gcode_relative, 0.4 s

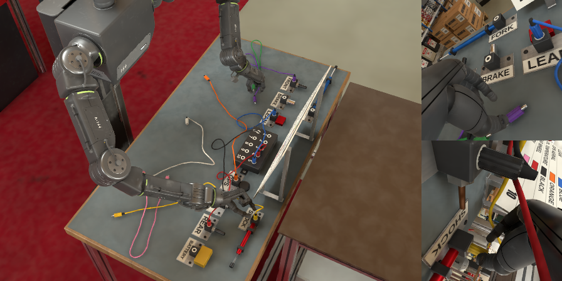R 631 -177 52, 88 -13 -46, 15 99 0, 10, tips 13 25 105, 12 56 106, 5 38 54, -8 36 48, -18 34 43. L 423 338 52, 0 0 -100, -89 -47 0, 13, tips 13 -22 105, 13 -57 105, 5 -37 62, -9 -34 55, -17 -33 50. Base. Camera 901 -896 1381, -31 55 -78, 89 46 -3

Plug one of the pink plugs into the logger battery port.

T1 G91 G1 X-21.1 Y2.2 Z42.2 A0.0 B0.0 C0.0 S11.0
T1 M100 (index) 0.8 -2.4 -0.3
T1 M100 (middle) 0.1 -1.8 3.5
T1 M100 (ring) 0.1 -2.6 4.6
T1 M100 (little) 0.8 -2.1 4.2
T2 G91 G1 X0.0 Y0.0 Z0.0 A0.0 B0.0 C0.0 S12.7
